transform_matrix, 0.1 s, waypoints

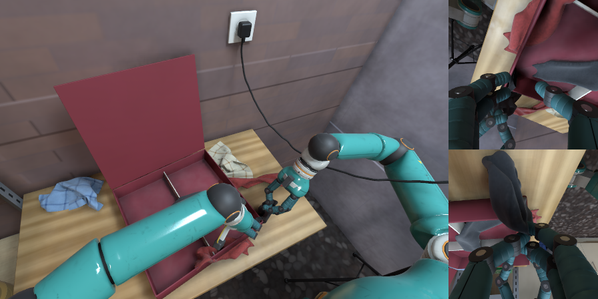R 408 -13 857, -10 51 -85, -99 -14 3, 0, tips 0 0 143, 12 6 149, -12 -8 142. L 402 85 854, 7 -37 -93, 87 48 -13, 32, tips 0 25 145, 12 -24 147, -12 -24 147. Base. Camera 224 278 1447, 56 -34 -75, -43 -90 8
right matrix: 0.106 -0.990 -0.097 0.408 -0.847 -0.142 0.512 -0.013 -0.520 0.028 -0.854 0.857; gripper: 0.000; thumb: 0.000 0.000 0.143; index: 0.012 0.006 0.149; middle: -0.012 -0.008 0.142
left matrix: -0.494 0.867 0.067 0.402 0.796 0.482 -0.365 0.085 -0.349 -0.127 -0.928 0.854; gripper: 0.032; thumb: 0.000 0.025 0.145; index: 0.012 -0.024 0.147; middle: -0.012 -0.024 0.147
base: 0.000 0.000 0.000

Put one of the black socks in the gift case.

right matrix: 0.106 -0.990 -0.098 0.408 -0.847 -0.141 0.512 -0.013 -0.520 0.028 -0.854 0.858; thumb: 0.000 0.027 0.123; index: 0.012 -0.024 0.130; middle: -0.012 -0.022 0.132
left matrix: -0.321 0.945 0.069 0.391 0.866 0.322 -0.383 0.089 -0.384 -0.063 -0.921 0.848; middle: -0.012 -0.024 0.146
base: -0.001 0.000 0.000
